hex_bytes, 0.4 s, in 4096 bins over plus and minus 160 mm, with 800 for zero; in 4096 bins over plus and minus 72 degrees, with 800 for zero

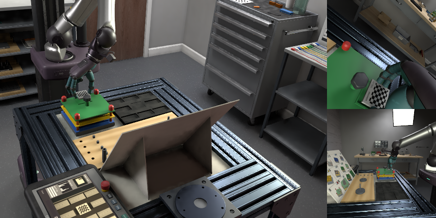R -259 692 1169, 2 100 0, -84 1 -55, 45, tips 15 16 124, 24 76 126, 6 76 125, -10 42 56, -22 42 51. Base. Camera 1643, 5 53 84, 100 -9 0

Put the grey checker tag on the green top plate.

80F7F784C800800800AE6800800800800800800800800800800800800800800800800800800
